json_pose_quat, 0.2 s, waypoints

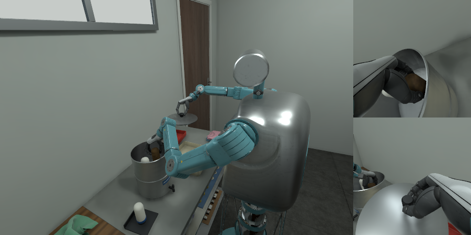R 570 -178 371, -16 58 -80, 92 37 9, 22, tips 15 27 124, 21 67 125, 4 60 125. L 566 129 232, 0 -1 -100, -81 -58 1, 42, tips 15 -18 124, 21 -74 125, 4 -75 125. Base. Camera -117 722 851, 58 -71 -41, -79 -60 -9
{"right": {"position": [0.570, -0.178, 0.371], "rotation": [0.236, -0.519, -0.794, -0.210], "gripper": 0.022, "thumb": [0.015, 0.027, 0.124], "index": [0.021, 0.067, 0.125], "middle": [0.004, 0.060, 0.125]}, "left": {"position": [0.566, 0.129, 0.232], "rotation": [0.005, 0.889, -0.458, 0.002], "gripper": 0.042, "thumb": [0.015, -0.018, 0.124], "index": [0.021, -0.074, 0.125], "middle": [0.004, -0.075, 0.125]}, "base": [0.000, 0.000, 0.000]}

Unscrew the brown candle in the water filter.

{"right": {"position": [0.570, -0.177, 0.371], "gripper": 0.007, "thumb": [0.016, 0.036, 0.122], "index": [0.021, 0.061, 0.124], "middle": [0.004, 0.058, 0.124]}, "left": {"position": [0.565, 0.129, 0.232], "rotation": [-0.001, 0.967, -0.254, -0.001], "gripper": 0.027, "thumb": [0.016, -0.027, 0.122], "index": [0.021, -0.068, 0.124], "middle": [0.004, -0.072, 0.124]}}
